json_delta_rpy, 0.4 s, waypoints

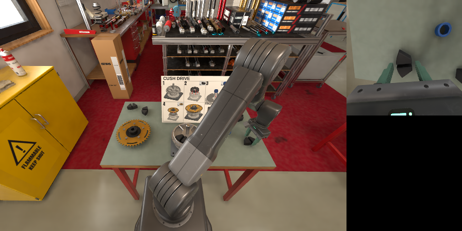R 378 -445 35, 0 1 -100, 96 28 0, 55. Base. Head 0 45. Camera -87 -2 693, 71 0 -71, 0 -100 0

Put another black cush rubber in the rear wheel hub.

{"arm": {"position": {"x": 0.2, "y": 0.0, "z": -1.8}, "grip": 0.27}, "base": {"forward": -0.2, "left": -0.1, "turn_left": 0.0}}
